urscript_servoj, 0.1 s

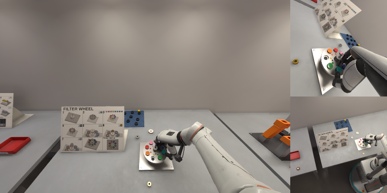R joints 16 -28 144 26 58 -96, 392 31 48, 0 0 -100, 76 65 0, 10, tips 25 45 155, 25 86 156, 9 64 89, -14 60 80, -31 59 73. Torso joints 384. Base. Camera 31 154 629, 88 -2 -47, -3 -100 0
servoj([0.2860, -0.4859, 2.5141, 0.4506, 1.0098, -1.6688])
rq_move(237)
set_thumb([0.025, 0.045, 0.155])
set_index([0.025, 0.086, 0.156])
set_middle([0.009, 0.064, 0.089])
set_ring([-0.014, 0.060, 0.080])
set_little([-0.031, 0.059, 0.073])
set_torso([0.384])
set_base([0.000, 0.000, 0.0000])

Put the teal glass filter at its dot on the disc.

servoj([0.2887, -0.4855, 2.5161, 0.4528, 1.0088, -1.6730])
rq_move(235)
set_thumb([0.025, 0.044, 0.154])
set_index([0.025, 0.088, 0.156])
set_ring([-0.014, 0.059, 0.080])
set_little([-0.030, 0.059, 0.073])
set_base([0.000, 0.000, 0.0001])
